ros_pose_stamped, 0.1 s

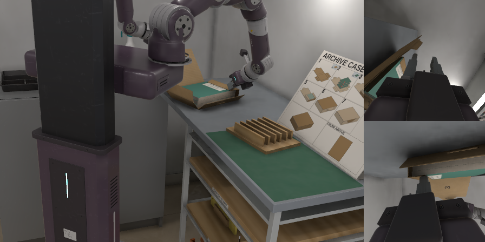R 540 -251 62, 50 62 -61, -81 57 -9, 0. L 585 39 208, 77 -56 -31, 21 -24 95, 37. Base. Camera -1028 -681 552, 86 35 -38, 40 -92 5
right_pose: {position: {x: 0.5400, y: -0.2515, z: 0.0619}, orientation: {x: -0.429, y: 0.788, z: 0.168, w: 0.408}}
right_gripper: {position: 0.0000}
left_pose: {position: {x: 0.5854, y: 0.0391, z: 0.2082}, orientation: {x: 0.732, y: 0.343, z: 0.287, w: 0.514}}
left_gripper: {position: 0.0368}
base: {forward: 0.0000, left: 0.0000, turn_left: 0.000}

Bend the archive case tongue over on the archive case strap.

right_pose: {position: {x: 0.5409, y: -0.2512, z: 0.0581}, orientation: {x: -0.429, y: 0.790, z: 0.167, w: 0.405}}
right_gripper: {position: 0.0004}
left_pose: {position: {x: 0.5857, y: 0.0382, z: 0.2073}, orientation: {x: 0.749, y: 0.302, z: 0.313, w: 0.499}}
left_gripper: {position: 0.0331}
